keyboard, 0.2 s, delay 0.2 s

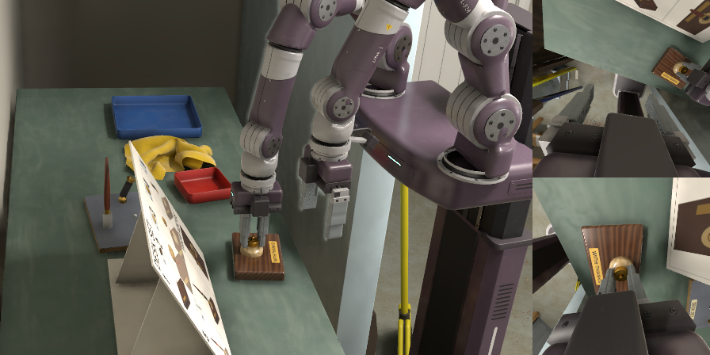R 48 946 1528, 0 100 0, -97 0 -22, 24. L 159 780 1352, 0 100 0, -37 0 93, 94. Base. Camera 1847, 4 46 88, 100 -8 0

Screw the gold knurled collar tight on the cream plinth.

R> w1 e26 x24
